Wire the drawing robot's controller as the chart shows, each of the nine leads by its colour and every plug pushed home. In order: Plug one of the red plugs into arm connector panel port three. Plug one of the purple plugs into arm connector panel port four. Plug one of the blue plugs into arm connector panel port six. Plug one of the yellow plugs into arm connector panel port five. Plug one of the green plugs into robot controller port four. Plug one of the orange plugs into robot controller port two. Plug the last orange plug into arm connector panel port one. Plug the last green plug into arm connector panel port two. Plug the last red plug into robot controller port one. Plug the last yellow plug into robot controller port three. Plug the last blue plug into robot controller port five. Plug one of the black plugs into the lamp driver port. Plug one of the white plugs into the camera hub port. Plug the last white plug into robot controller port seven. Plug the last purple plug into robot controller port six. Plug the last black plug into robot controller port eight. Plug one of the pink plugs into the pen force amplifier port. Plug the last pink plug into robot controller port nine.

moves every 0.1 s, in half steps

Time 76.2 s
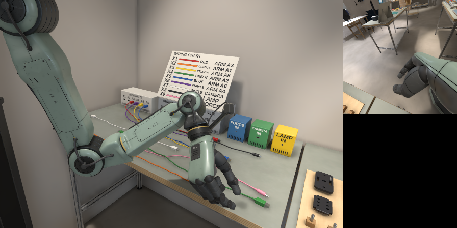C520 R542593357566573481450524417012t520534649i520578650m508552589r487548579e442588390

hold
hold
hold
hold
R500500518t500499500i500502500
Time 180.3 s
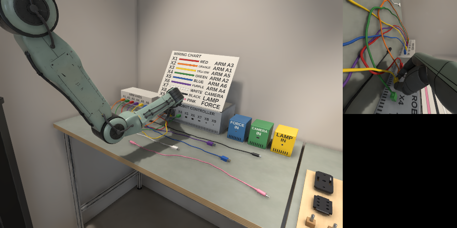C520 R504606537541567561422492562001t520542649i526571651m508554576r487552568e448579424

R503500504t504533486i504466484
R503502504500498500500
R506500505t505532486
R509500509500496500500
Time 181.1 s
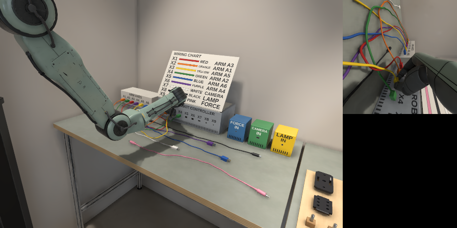C520 R505606538538568563419492558001t520542648i522571651m508554576r487552568e451577426

R514502516501498498500
R515502514501498498500
R516502512501498498500
R518502513
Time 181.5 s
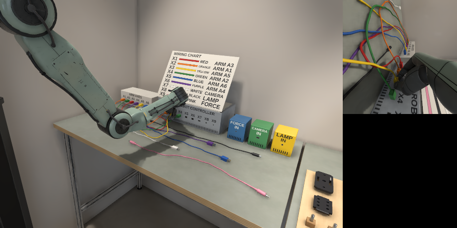C520 R506606539537568564418492556001t521543648i522571651m508554576r487552568e453575427

R517502515
R515502514503500499500
R515502514
hold
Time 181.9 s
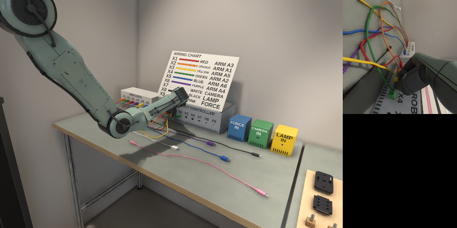C520 R506606539536568564417491556001t521543648i522571651m508554576r487552568e453575427

R513502513t501524491i503473489m500500499
R505500507500500500500t500508498i501491498m500500499
R500498500t501500500i501500500m500500501
R498498499502500501500t501500500i501501500m500500501
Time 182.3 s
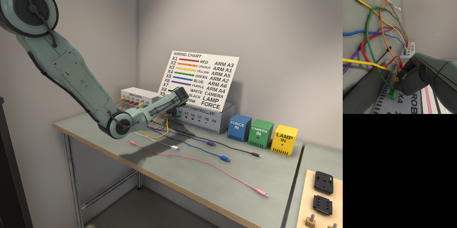C520 R505606539536568564417491555004t521541649i522573652m508554576r487552568e453576427

Rt501500500
Rt500500499i500500499
Rt500498499i500502499
R499500502t500493500i499506499m500500502r500498503
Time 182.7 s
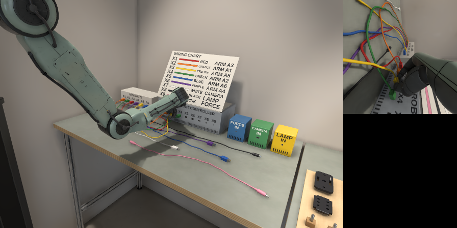C520 R505606539536567565417491555006t521539648i522575651m508554577r487552568e453576427

Rt499492500m500498508r500499506
R499498497t499496501i499501500m500498509r500499506
R495486491t499493501i499502500m500499508r500499507
R493470483500504500500t500493501m499500505r500498505
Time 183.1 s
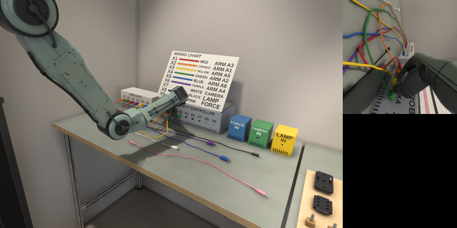C520 R504603538536567564417491556015t519532649i521580650m508552587r487550576e452576426

R487454471499510502500t500497500r500498504
R486444460498518504500t500501500m500501502r500499502
R495448442497530505500
R511462427498538508500r500500501
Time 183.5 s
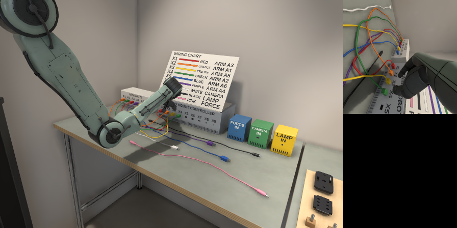C520 R503592526545570556429489570017t520531649i521581650m508553589r487548579e446581420

R534480418497544510500
R552496412495548511500
R563506408496548509500
R567510408496548509500
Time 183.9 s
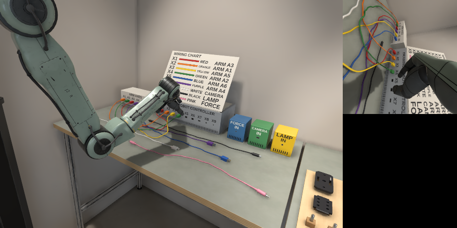C520 R515592506556575536459487590016t520531649i521581650m508553589r487548580e440586410

R570510407496550509500
R572510408496550509500
R572512408494550508500
R573512407494550508500
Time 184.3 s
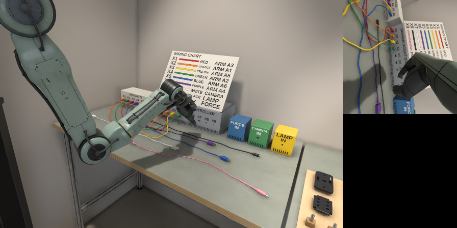C520 R531594484559580512496488599016t520531649i521581650m508553589r487548580e439587405

R573510407494550508500
R572510408494550508500
R572510408496550509500
R575512407496550509500
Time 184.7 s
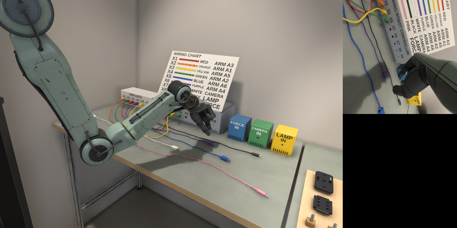C520 R547597463553584489533492594016t520531649i521581650m508553589r487548580e442587403

R574514409494548508500
R568518416494546508500
R557528430494542508500
R544536448495536506500
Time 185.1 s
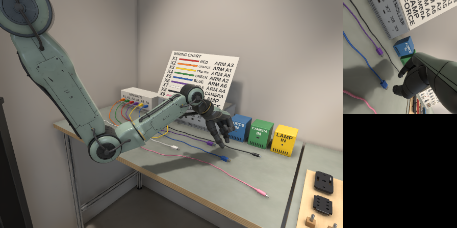C520 R560602445540587470562498578016t520531649i521581650m508553589r487548580e449584403

R527538469496524503500
R514534485497514501500
R505520494
R500506500498502499500
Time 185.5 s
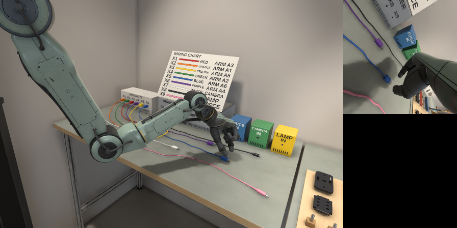C520 R562608441535587466569500572016t520531649i521581650m508553589r487548580e450584404

hold
hold
hold
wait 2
R496508504495498493500t500502500i500498500
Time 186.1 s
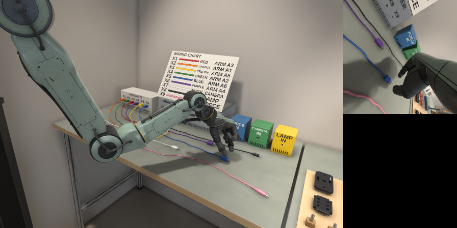C520 R562608442536586465570500572016t519531649i521581650m508553589r487548580e450584404

R490516511486494484500
R483526516480492477500
R481530515477492473500
R486532511483494480500
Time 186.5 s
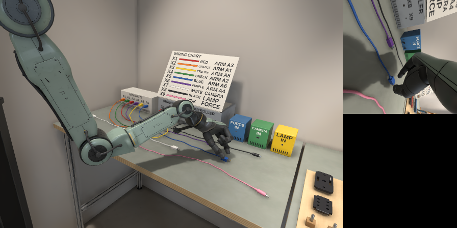C520 R559613444552573456565500576014t520533649i521579650m508553589r487548580e441587403

R493528505491496491500
R499522502
R500518500
R500510500
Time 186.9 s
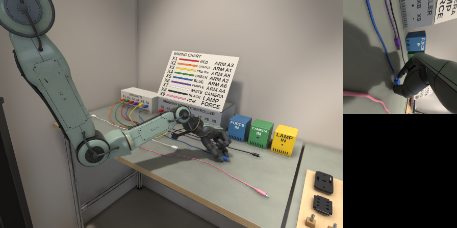C520 R559617445554571454565500576013t520533649i521579650m508553589r487548580e439588402

Rt500502500i500497500
Rt500505500i501494500
Rt500505500i501493500
Rt500505500i501492500
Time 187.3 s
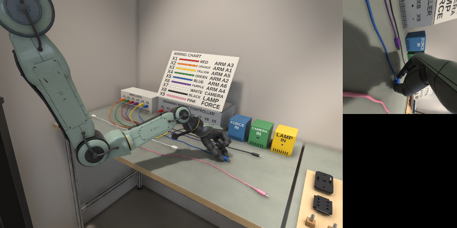C520 R559617445554571455565500576007t520538649i521575651m508553589r487548580e439588402

Rt500505500i501492500
Rt500505500i501491499
Rt500503499i501493498
Rt501510497i502487496m500500497r500501498
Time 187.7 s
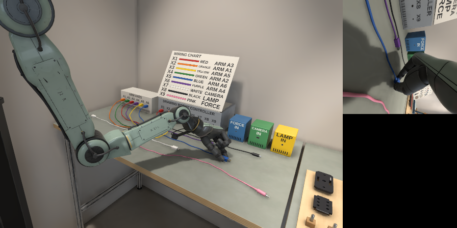C520 R559617445554571455564500576004t520539649i521572651m508553589r487548580e439588402

Rt501516494i503482493m500499496r500500496
Rt501517494i503481493m500500496
Rt502518494i504480493m500500496r500500497
Rm500500496r500500497
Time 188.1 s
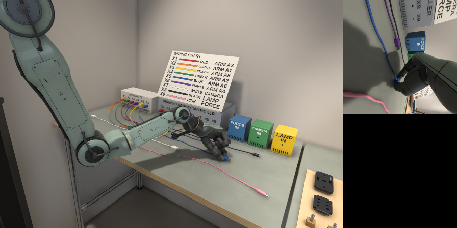C520 R559617445554571455565499576002t519541648i522571651m508553584r487549575e439588402

Rm500500496r500500497
Rm500500496r500500497
Ri502480493m500500496r500501497
R498502499
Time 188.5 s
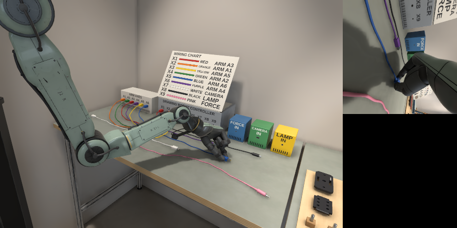C520 R559617445554571455565499576002t519541648i522571651m508553579r487549571e439588402

R498488499t503518495m500501497r500501497
R498466499500496500500t503515496i503483495
R497438501500488500500t503510498i502489497m500501498r500501498
R493420505500480500500t502509498i501490497r500502498
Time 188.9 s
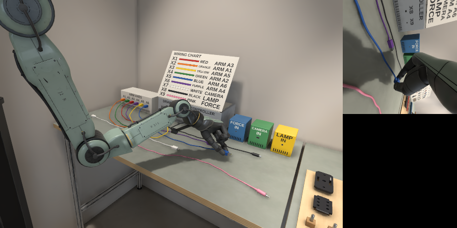C520 R559607445557571458560500580003t520540649i522570651m508554576r487550568e439588402

R482408518500466500500t502511497
R472410531499456502500t502513496i502488496
R460428549501450503500t502515496i502486496
R449450566501446503500t503516495i503484494
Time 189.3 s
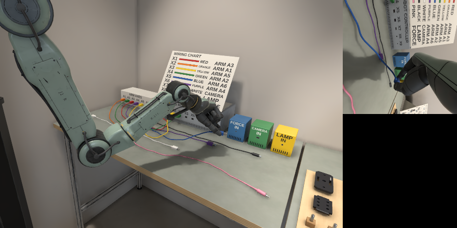C520 R552590455567571480529500596003t520540649i521571651m508554576r487552567e441587402

R439472579500444500500t503517495i503482494
R434486588502442501500t503519494i503481493
R433496592501442503500
R432498593501444503500
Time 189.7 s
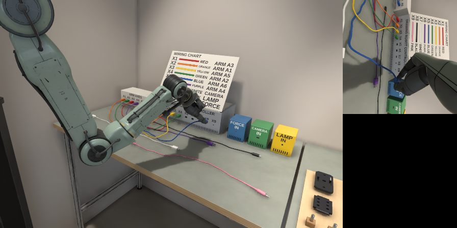C520 R537587475570571510486500599003t520540649i521570651m508554576r487552567e441587403

R433500594501444503500
R434504593501442503500
R438514590501442503500
R441526587501442503500
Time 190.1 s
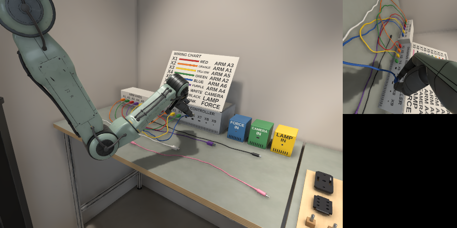C520 R523590496559572537446501584003t520540649i521570651m508554576r487552567e445585408

R452542583501444503500
R466554579503448504500
R484558573503458504500
R501554565502470501500
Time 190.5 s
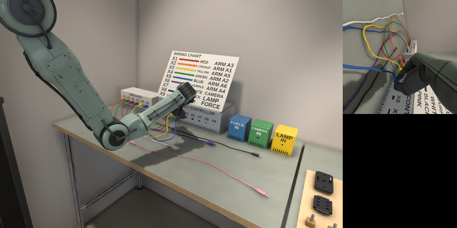C520 R516601514542572556421499561003t520540649i521570651m508554576r487552567e452580416

R512540553500482500500
R515526537500490500500
R511512519
hold
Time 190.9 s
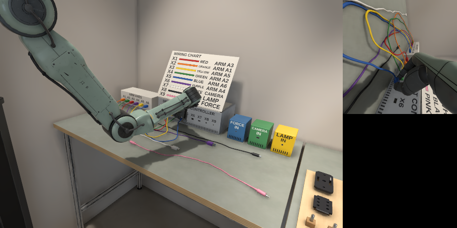C520 R519606521538572558417499555003t520540649i521570651m508554576r487552567e458576422

R500500500t503516495i503484494
Rt502511497i502489497
Rt502509497i501491497
Rt502510497
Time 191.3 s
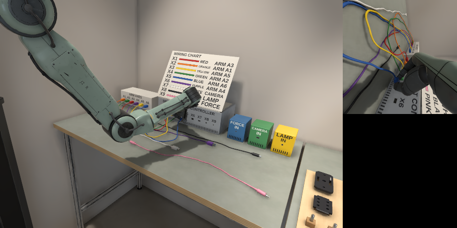C520 R519606521538572558417499555004t520540649i521571651m508554576r487552567e458576422

hold
hold
R503502504501500503500
R505502507503500504500
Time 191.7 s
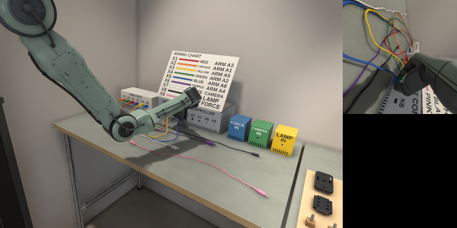C520 R519607522537572559417498555004t520540649i521571651m508554576r487552567e458575422

R506500510504502502500
R506500510504502502500
R505500507
R504498504
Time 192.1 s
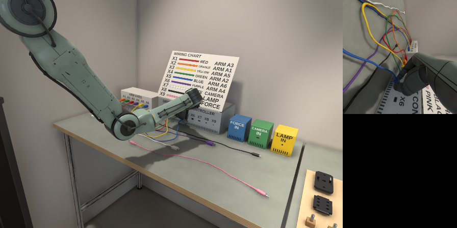C520 R520606523537571560417496556004t520540649i521571651m508554576r487552567e459574423

R504500506t501510498m500500501r500500501
R504500506
R503500504
R503498504500498500500
